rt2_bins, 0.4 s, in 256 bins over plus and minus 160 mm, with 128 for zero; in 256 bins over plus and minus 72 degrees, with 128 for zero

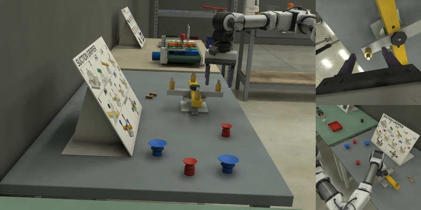R 617 -62 106, 0 0 -100, 100 9 0, 74. Base. Camera 352 1271 452, 34 -89 -31, -93 -36 3

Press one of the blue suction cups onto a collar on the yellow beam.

0 134 167 155 128 128 128 84 128 128 128
